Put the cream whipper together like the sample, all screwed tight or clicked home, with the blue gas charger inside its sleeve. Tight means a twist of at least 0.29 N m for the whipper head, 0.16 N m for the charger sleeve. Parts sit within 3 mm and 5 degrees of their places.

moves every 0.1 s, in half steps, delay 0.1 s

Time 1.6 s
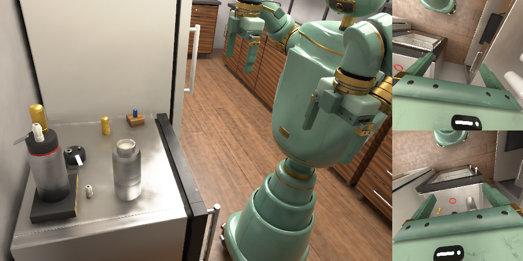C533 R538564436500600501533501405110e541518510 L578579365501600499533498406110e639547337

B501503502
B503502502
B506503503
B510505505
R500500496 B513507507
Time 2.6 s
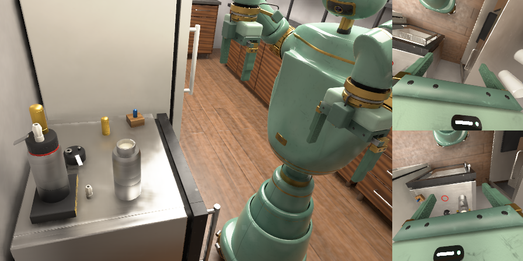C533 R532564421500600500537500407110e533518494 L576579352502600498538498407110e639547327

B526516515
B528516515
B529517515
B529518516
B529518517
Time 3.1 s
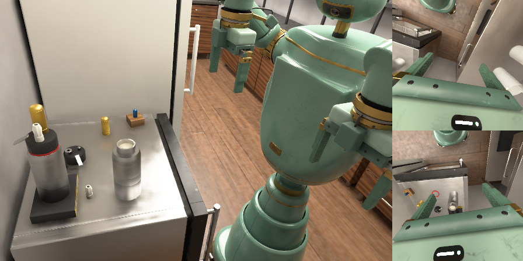C533 R524564402500600500542500409110e522518476 L572579335502600499543498410110e637547314

B529518517
B530518516
B529517516
B528517516
B528517515
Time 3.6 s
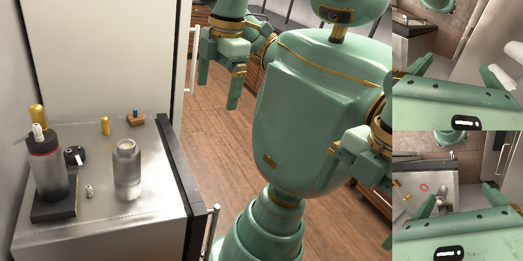C533 R518564381500600501548501412110e511518455 L569579317502600499548498413110e635547300

B526516514
B524514513
B522513512
B520512511
B518511510
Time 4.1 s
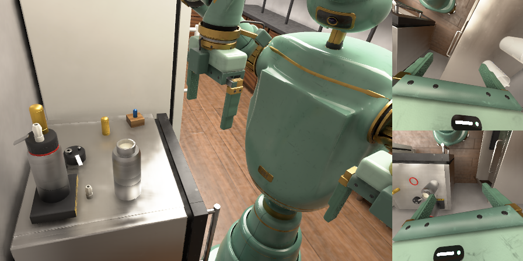C533 R513564363500600501552501415110e502518436 L567579302502600499553498415110e635547288

B515509509
B512507507
B510506505
B507504504
hold
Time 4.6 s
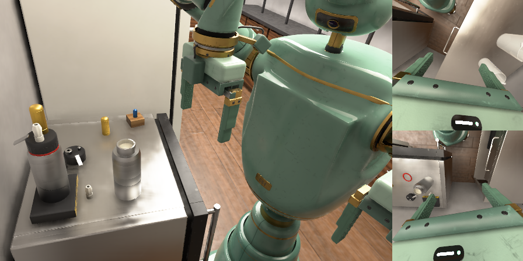C533 R511564354500600501554501416110e497518425 L567579294502600499555498417110e634547281

hold
hold
hold
hold
hold
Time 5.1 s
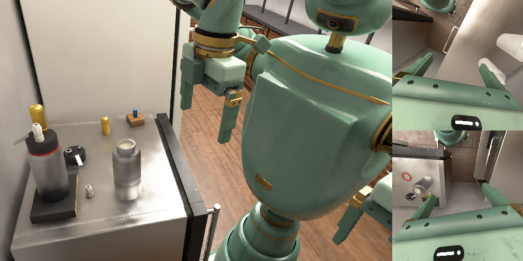C533 R511564353500600501555501416110e497518424 L567579294502600499555498417110e634547281

hold
hold
R488524523500500500479 L477516526508486507500
R472550546 L449536554515470514500
R453566572 L424550578524458519500
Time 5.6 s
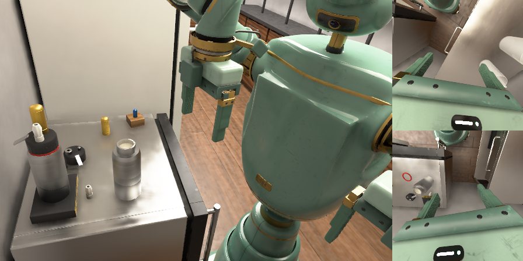C533 R509568356500600501555501416089e495518426 L564582297499600503561503421110e634547280

R445568588 L413554592529452522500
R440568597 L411556596533450522500
R440564597 L412556594536450521500
R442562598 L411556596540450519500
R444566602 L410554597544450517500
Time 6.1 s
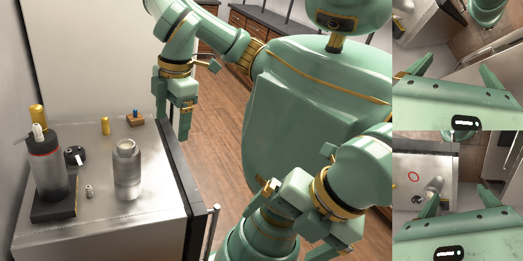C533 R494586380500600500555500416089e482528449 L541597321476594525586532459110e623552278

R444566602 L413554595546454513500
R442566598 L417556593548456512500
R441566595 L416556590550456509500
R441568595 L412554590551460507500
R441572595 L408550592554462507500
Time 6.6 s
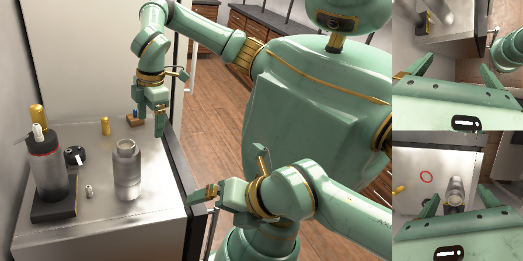C533 R479604407500600500555500416089e479541477 L518612346454575547588545514110e605563278

R444574595 L410548593555464505500
R450572584 L419546585553470501500
R455570571 L425544576551476500500e460636555
R457576565 L424544573551476500500e475662578
R457590568 L418548579557476499500e478664603
